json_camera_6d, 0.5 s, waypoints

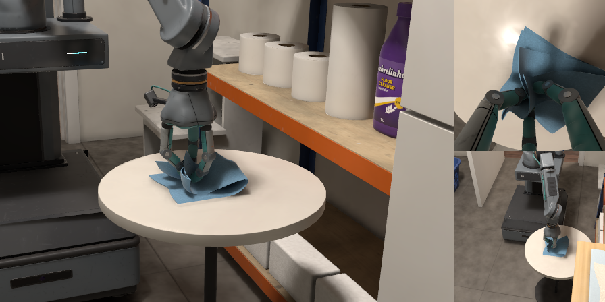R -66 36 1134, -3 95 32, 93 -9 35, 7, tips 0 -5 145, 14 7 147, -13 7 147. Camera 896, 3 -95 -32
{"arm": {"position": [-0.066, 0.036, 1.134], "rotation": [-0.362, -0.312, 0.878, 0.932, -0.094, 0.351], "gripper": 0.007, "thumb": [0.000, -0.005, 0.145], "index": [0.014, 0.007, 0.147], "middle": [-0.013, 0.007, 0.147]}}

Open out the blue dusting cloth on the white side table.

{"arm": {"position": [-0.049, 0.017, 1.135], "rotation": [-0.363, -0.312, 0.878, 0.931, -0.094, 0.352], "gripper": 0.000, "thumb": [0.000, 0.000, 0.143], "index": [0.001, 0.001, 0.141], "middle": [-0.001, 0.001, 0.142]}}
